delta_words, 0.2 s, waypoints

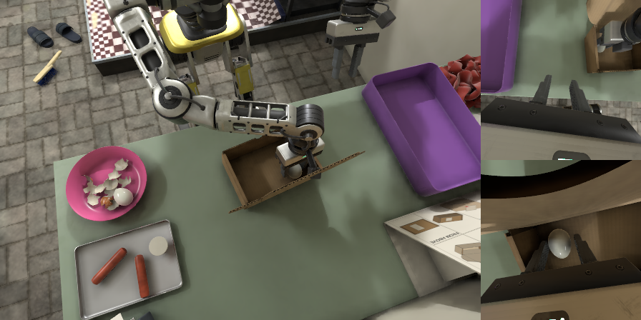R 180 667 227, 8 98 -16, -91 0 -42, 50. L 292 518 441, 9 85 -52, -99 0 -17, 36. Base. Camera 1498, 4 94 35, 100 -4 0

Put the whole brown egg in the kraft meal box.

R up 32 L right 0 B500500500
